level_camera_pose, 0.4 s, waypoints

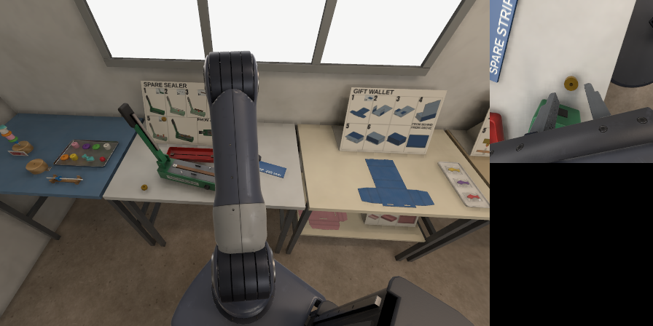R -37 744 521, 0 100 0, 38 0 -93, 42. Base. Camera 1551, 0 77 64, 100 0 0
R491686380500600500538500407042 B500500500

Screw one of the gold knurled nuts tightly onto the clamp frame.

R491696380500600500538500407037
